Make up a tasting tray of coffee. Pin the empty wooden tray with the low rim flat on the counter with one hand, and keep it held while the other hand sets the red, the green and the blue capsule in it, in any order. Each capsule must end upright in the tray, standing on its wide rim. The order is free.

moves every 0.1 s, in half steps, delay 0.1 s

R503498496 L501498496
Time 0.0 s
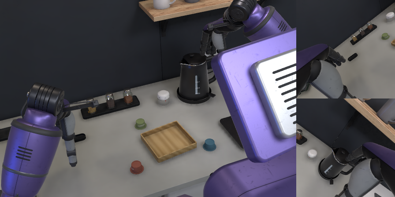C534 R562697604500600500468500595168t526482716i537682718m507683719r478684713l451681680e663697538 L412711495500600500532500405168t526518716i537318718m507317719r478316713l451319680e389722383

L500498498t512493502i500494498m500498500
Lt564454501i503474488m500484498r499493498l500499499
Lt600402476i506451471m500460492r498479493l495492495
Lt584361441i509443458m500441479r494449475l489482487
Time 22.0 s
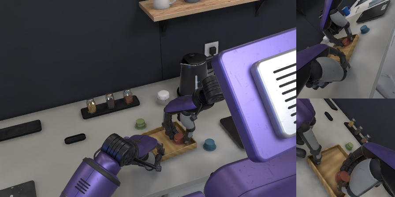C534 R517757547499600500427499568037t526550717i542614720m511613719r483575598l461573589e665686539 L482763501503600509469509405000t557363665i550309713m509430612r482434602l461434596e398743377

hold
hold
R500494498m500501500r500499503l500499503
R500470498t500499500m500501500r500495506l500500506e492486500 Li499508503
R505442495500502500500m500501500r500497511l501498506
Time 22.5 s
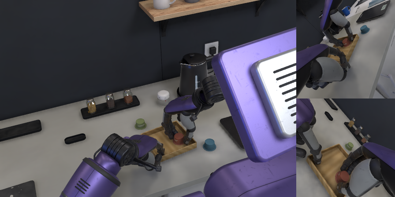C534 R517757547499600500427499568043t526547717i542617720m511616719r483575599l461573590e665685539 L482763501503600509469509405000t557363665i550308713m509430612r482434602l461434596e398743377

R529430487500508500500i500501500m500501500r500499506l502496509
R555440478502512500500r500499504
R577464470502516500500r500500504l500500503
R588488466500518500500l500500503e559494499
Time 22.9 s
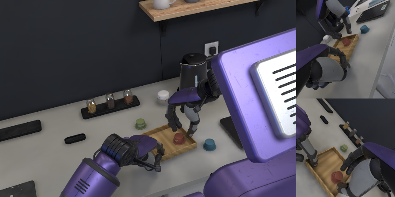C534 R523744544497600501431497572045t526547717i542618720m511618719r483571608l463569600e670678539 L482763501503600509469509405000t557363665i550308712m509430612r482434602l461434596e398743377

R590504466498516498500r500500504e560500497
R583510469499514496500t500499500r500500504
R568518472497510493500l501499502
R549520479496506491500
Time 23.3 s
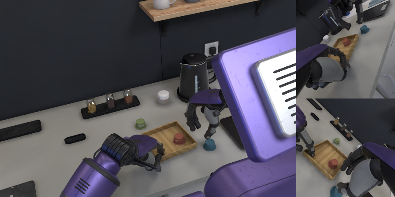C534 R542743537493600504442492581045t526546717i542618720m511618719r483571614l462569603e686678538 L482763501503600508469509405000t557363665i550308713m509430612r482434602l461434596e398743377

R526514491
hold
R500502498497500493500
R498500498 Li499508502
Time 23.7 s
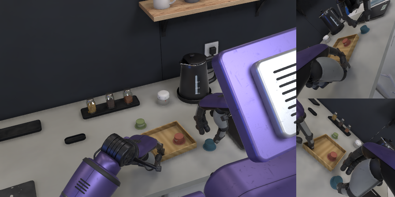C534 R549746535495600503444494582046t526546717i542618720m511618719r483571615l463568604e690679538 L482763501503600509469509405000t557363665i550308713m509430612r482434602l461434596e398743377

R500502498t500496500i500504500m500505500
R502518498t500492500i500508500m500508500
R500536498
R500544498e502532500 Li499508503
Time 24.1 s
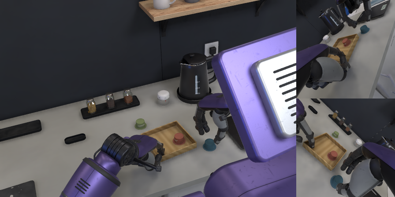C534 R549747535497600503444496583054t526542717i542622720m511622719r483571615l463568604e689680538 L482763501503600508469509405000t557363665i550308712m509430612r482434602l461434596e398743377

R500542498e500528500 Li499508504
R500534498e504530499 Li499508504
R500524498e502524498
R502512498
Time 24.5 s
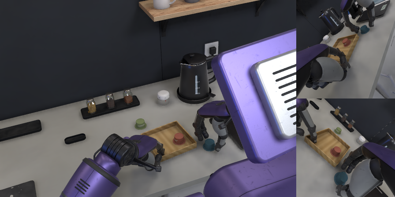C534 R549757535497600502444496582061t526538717i542626720m511626719r483571615l463568604e689685538 L482763501503600509469509405000t557363665i550308713m509430612r482434602l461434596e398743377

hold
R498498498
Li500507502
hold
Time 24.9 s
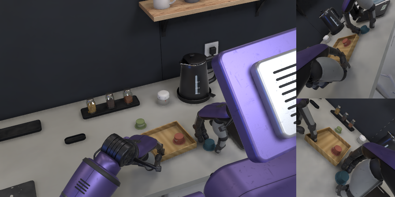C534 R549758535497600503444496583061t526538717i542626720m511626719r483571615l463568604e689686538 L482763501503600509469509405000t557363665i550308713m509430612r482434602l461434596e398743377

hold
hold
R500498500
hold
Li499507502
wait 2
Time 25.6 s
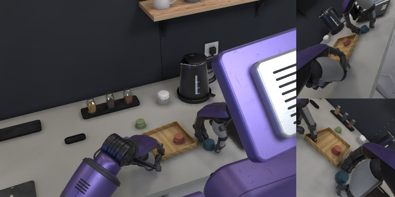C534 R549758535497600503444496583062t526538717i542626720m511626719r483571615l463568604e689686538 L482763501503600508469509405000t557363665i551308712m509430612r482434602l461434596e398743377

Rt501505500i500494500m500495500
hold
Rt500505500i500494500m500495500 Li499508503
Rt500503500i500494500m500495500
Rt500503500i500494500
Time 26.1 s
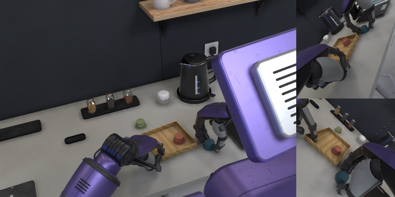C534 R549758535497600503444496583051t526543717i542620720m511621719r483571615l463568604e689686538 L482763501503600508469509405000t557363665i551308712m509430612r482434602l461434596e398743377

Rt500503500i500494500m500495500
Rt500503500i500494500m500495500
Rt500504500i500494500m500495500 Li499508504
Rt500504500i500494500m500495500
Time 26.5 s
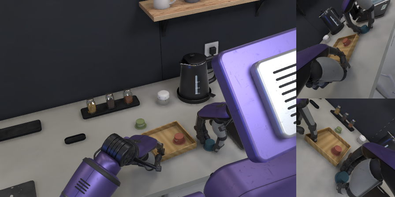C534 R549758535497600503444496583041t527546717i542612720m511614719r483571615l463568604e689686538 L482763501503600508469509405000t557363665i551308712m509430612r482434602l461434596e398743377

Rt500499500i500499499m500495500
Rm500495500 Li499507503
Rm500495500 Li499506502
Rt500507499i499496500m500500499r499500499l500501499
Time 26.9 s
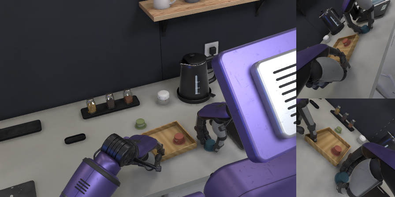C534 R549758535497600503444496583037t526545718i542610719m511608719r483571615l463568604e689686538 L482763501503600509469509405000t557363665i550308713m509430612r482434602l461434596e398743377

Rt501512498i499494499m500499498r499500495l501501495 Li499505502
Rt500509499i499496500m500500499 Li499506502
R498482498t501509498i499495499m500497499r500500495l502501496
R498454498t501510498r500501495l501501496
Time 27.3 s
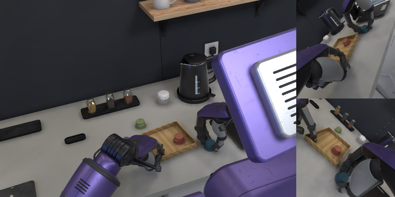C534 R549758535497600503444496583035t526548718i542609720m511609719r482571611l463569600e689686538 L482763500503600509469509405000t557363665i550308713m509430612r482434602l461434596e398743377

R482432499500494500500i499493498m500496499r500501495l501501496
R453430501500484500500t501511498r500501495l500501496e471468505
R426448504500476498500t502512497m500495498r500501495l500501496e454472506
R407474505500472500500t502513497i499492498r500501495l500501496e440494505 Li500506502
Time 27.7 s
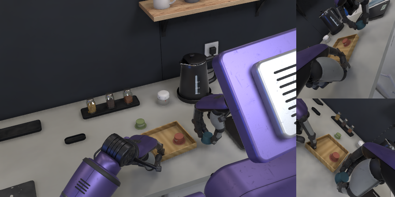C534 R544746535496600503439496579034t526548718i542609720m511609719r483571605l463571595e687679538 L482763500503600509469509405000t557363665i550308713m509430612r482434602l461434596e398743377

R400488503502472502500m500495498r500501495l500501496
R399500505501472504500r499502497l500501497
R399498507502472509500r499502498l500502498 Li500507502
R406502504502474509500e443524499
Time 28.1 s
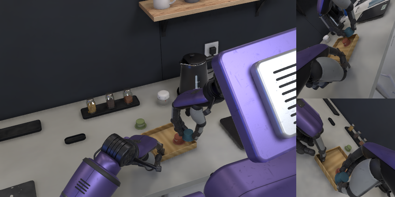C534 R523743536500600501423499563034t526548717i542609720m511608719r483573599l462572590e670676539 L482763501503600509469509405000t557363665i550308712m509430612r482434602l461434596e398743377

R418506505502480509500r500502498 Li499507502
R432510503502488511500
R457506502504494511500
R485504501
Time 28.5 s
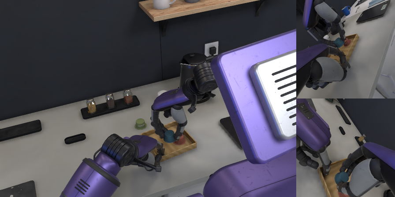C534 R504744537500600499413500549034t526548717i542609720m511608719r483575598l461574589e656677538 L482763501503600509469509405000t557363665i551308712m509430612r482434602l461434596e398744378

hold
R502502498 Li499507503
hold
hold
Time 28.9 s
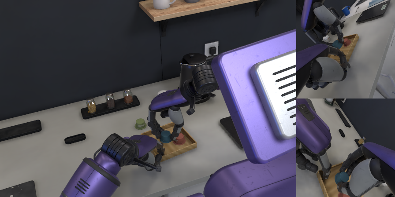C534 R502745538496600501413496548034t526548717i542609720m511608719r483575598l461574589e656679538 L482763501503600508469509405000t557363665i550308712m509430612r482434602l461434596e398744378

R498516500
R498532502
R498540502
R500536500e498530498
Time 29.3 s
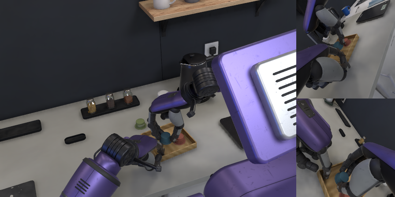C534 R502748538496600501413496548034t526548717i542609720m511608719r483575598l461574589e656682538 L482763500503600508469509405000t557363665i550307712m509430612r482434602l461434596e398744378

R500530498e498524498
R500524498 Li499507503
R502524498500500500500
R500516498
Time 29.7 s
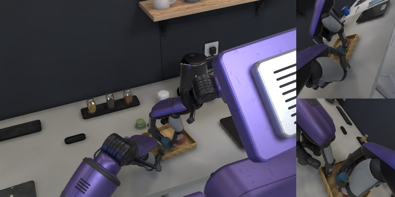C534 R501755538496600501413496548034t526548717i542609720m511608719r483575598l461574589e656685538 L482763500503600508469509405000t557363665i550307712m509430612r482434602l461434596e398743377

hold
hold
hold
R500502498
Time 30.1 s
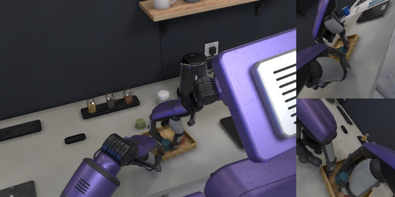C534 R501757538495600501413495548034t526548717i542609720m511608719r483575598l461574589e657687538 L482763500503600509469509405000t557363665i550308713m509430612r482434602l461434596e398743377

Rt502510498i499494498m500497499
Rt501503499i500498499m500499499
Rt500499500i500501500m500501500l500500501
Rt500498500i500502500m500502500l500500501 Li500507502
Rt500497500i500503500m500503500l501500500
Rt500496500i500504500m500504500l501500500
Rt500495500i499508500m500507500r500497507l502497504
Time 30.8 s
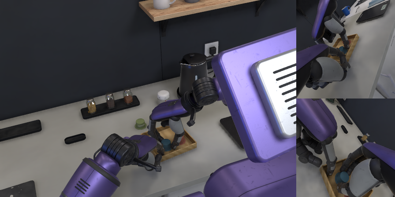C534 R501757538496600501413496548039t526546717i542612720m511611719r483575598l461574589e656687538 L482763501503600508469509405000t557363665i551308712m509430612r482434602l461434596e398743377

Rt500495501i499506500l501498505
R500494498r500497512l500498507
R500468500t501497501l500499504
R495440503500496500500t501501500r500499508l502496506
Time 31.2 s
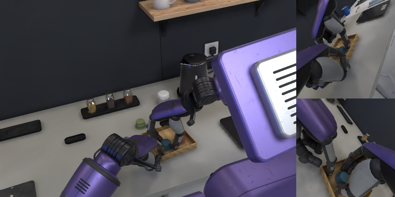C534 R501757538496600501413496548051t526541718i541618720m511618719r483571608l461571596e656686538 L482763501503600508469509405000t557363665i551308712m509430612r482434602l461434596e398743377

R481430527500488500500t500504500l502497505e480470498 Li499507503
R462440552500482498500t500505500r500500504l501498505
R450464572500478500500
R444486579502476502500l500501502
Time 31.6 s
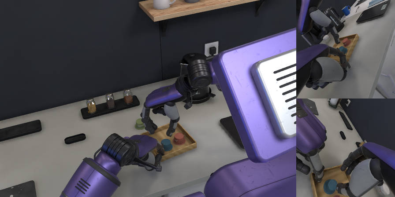C534 R495743546497600501408497538047t526545718i541618720m511618719r483570615l463567602e653679538 L482763501503600508469509405000t557363665i550308712m509430612r482434602l461434596e398743377

R441498584503476505500i500499500
R441500584505476505500
R447502577507480507500e421526477
R454504569507486507500
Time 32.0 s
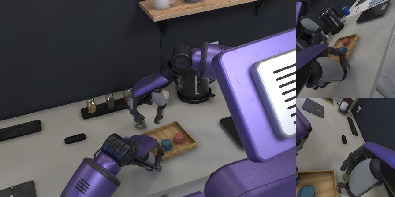C534 R482743564499600498401500516046t526546718i541618720m511618719r483571616l462568604e636682534 L482763501503600509469509405000t557363665i551308712m509430612r482434602l461434596e398743377

R462510560509490508500e420516472
R466518549509492506500e429508468
R478514530509498506500e449504478
R492504511e477508492
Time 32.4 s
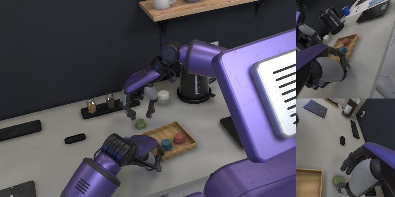C534 R474745577498600498400498505046t526546718i541618720m511618719r483571616l462568604e619681527 L482763501503600509469509405000t557363665i551308712m509430612r482434602l461434596e398743377

Re492510499
hold
hold
R502512500t500492500i500508500m500508501e472512488
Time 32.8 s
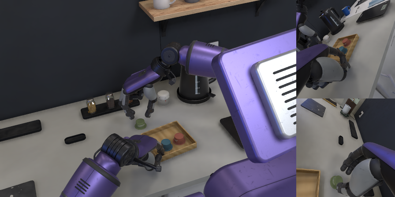C534 R473745578497600501400496507046t526546718i541618720m511618719r483571616l462568604e619681528 L482763501503600509469509405000t557363665i550308712m509430612r482434602l461434596e398743377

R502530500e468512488
R500540500m500506500e470520486
R500542498e472530487
R503536496
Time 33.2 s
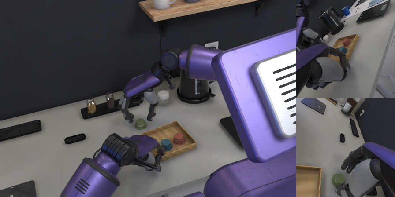C534 R473753578496600502400496507061t526538718i541625720m511626719r483571616l462568604e620681528 L482763501503600509469509405000t557363665i550308712m509430612r482434602l461434596e398743377

R502528498 Li499507502
R500516498
R501506496 Li499507502
hold
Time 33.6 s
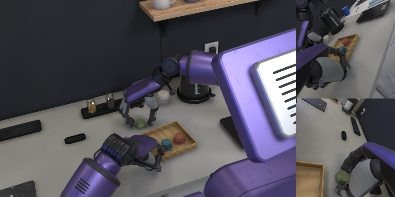C534 R473758579496600501400496507061t526538718i541625720m511626719r483571616l462568604e620685528 L482763501503600508469509405000t557363665i550308712m509430612r482434602l461434596e398743377

hold
Rt500504500i500498500m500499500
Rt500508500i500494500m500495500
hold
Rt500507500i500494500m500495500 Li499508503
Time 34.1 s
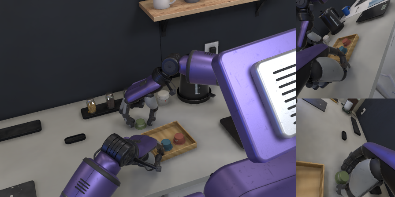C534 R473758579496600502400496507053t526542718i541621720m511623719r483571616l462568604e620685528 L482763501503600508469509405000t557363665i550308712m509430612r482434602l461434596e398743377

Rt500506500i500494500m500495500
Rt500506499i500494500m500495500
Rt500506499i500494500m500495500
Rt500505500i500494500m500495500
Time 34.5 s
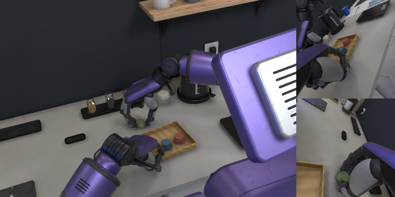C534 R473758578496600502400496507040t526549718i541614720m511616719r483571616l462568604e620685528 L482763501503600508469509405000t557363665i550308712m509430612r482434602l461434596e398743377

Rt500499500i500499500m500495500
Rm500495500
Ri500500499m500495500
Rt501507499i500495499m500500499r500500499 Li499508504
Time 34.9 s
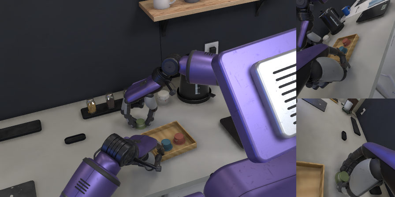C534 R473758578496600502400496507037t526548718i541613720m511611719r483571616l462568604e620685528 L482763501503600508469509405000t557363665i550308712m509430612r482434602l461434596e398743377

Rt501513498i499493499m500498499r500500495l501501496
Rt501514497i499493498m500497498
R503478496t501511498r500500495l502501496
R503448496500498500500i499493498r500500495l501501496 Li500506502
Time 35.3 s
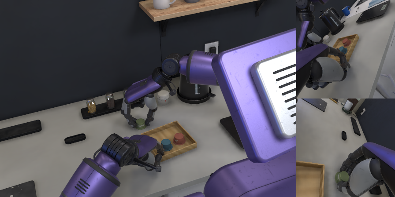C534 R473758578496600502400496507034t526551718i542612720m511611719r483571611l463569600e620685528 L482763501503600509469509405000t557363665i550308713m509430612r482434602l461434596e398743377

R517426485500490500500r500501495l501501496
R541428465500478500500t502513497r499501495l500501496e509480506
R562450453500470500500t502514496i499492498m499495498r499501495l500501496e532496514
R576476445498466498500i499491498r499501495l500501496e540520514
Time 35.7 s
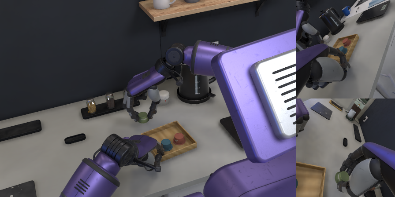C534 R479744573495600503400495495034t526551718i542612720m511611719r483571605l463571595e626679530 L482763501503600509469509405000t557363665i551308713m509430612r482434602l461434596e398743377

R579496440494466497500r500501495l500501496e539536511 Li499506502
R576504441493466495500r500502496l500501497e525534507
R567508450493472495500e516532503
R553512459491480494500r499503498l500501499e502528500 Li499506501
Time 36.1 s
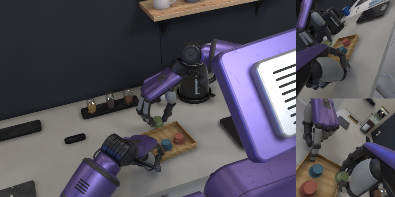C534 R496743560493600504405494471034t526551717i542612720m510611719r483573599l462572590e644682536 L482763501503600509469509405000t557363665i550308713m509430612r482434602l461434596e398743377

R533510476491488492500
R514506492
Li500507503
Li499508503
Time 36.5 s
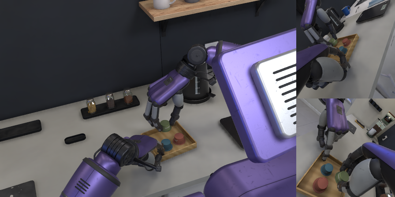C534 R502745556494600501407495464034t526551717i542612720m510611719r482575598l461573589e650685537 L482763501503600508469509405000t557363665i550307711m509430612r482434602l461434596e398743377

hold
hold
R500514500
R500530502 Li500507503
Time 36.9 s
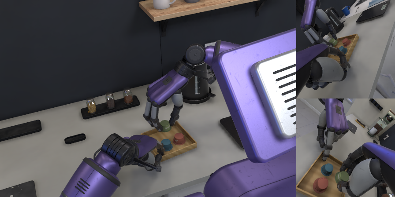C534 R502745556496600500407496464034t526551717i542612720m510611719r482575598l461573589e648684537 L482763501503600508469509405000t557363665i550308712m509430612r482434602l461434596e398743377

R502538500
R502536500
R500532498
R500526498
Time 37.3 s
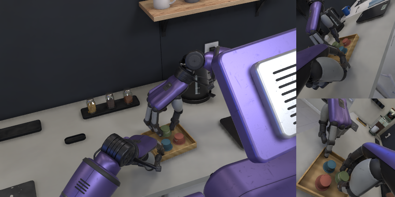C534 R502753556496600499407496464034t526551717i542612720m510611719r482575598l461573589e648689537 L482763501503600508469509405000t557363665i551308712m509430612r482434602l461434596e398743377

R500518498
R503512496 Li499508503
R503506496
R500502498
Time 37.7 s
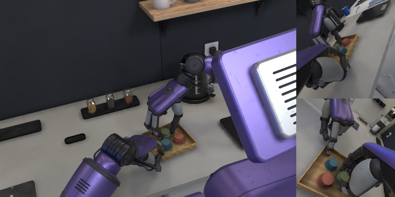C534 R502757556496600500407496464034t526551717i542612720m510610719r482575598l461573589e648692536 L482763501503600508469509405000t557363665i551308712m509430612r482434602l461434596e398743377

hold
Rt502513497i498490497m501496499r500501499
Rt501510498i498493498m500497499
Rt500503500i499498500m500499500 Li499507503
Rt500499500i500501500m499501500r500499500l500500501
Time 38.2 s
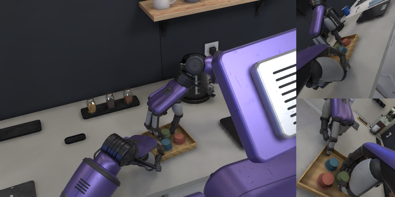C534 R502757556496600500407496464034t526551717i542611720m511610719r482575598l461573589e648692536 L482763501503600508469509405000t557363665i551308712m509430612r482434602l461434596e398743377

Rt500498500i500502500m500502500l500500501
Rt500497500i500504500m500504500l501500500
Rt500496500i500504500m500505500l501500500
Rm500503500
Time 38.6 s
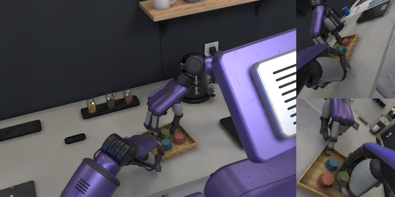C534 R502757556496600500407496464040t526548718i542615720m510614719r483574598l461573590e648692536 L482763501503600509469509405000t557363665i550308713m509430612r482434602l461434596e398743377

Rt500496500
R502494500t501497500
R500468498e480490496
R502438498t501501500i500502500m500501500r500499503l501498503e480474498
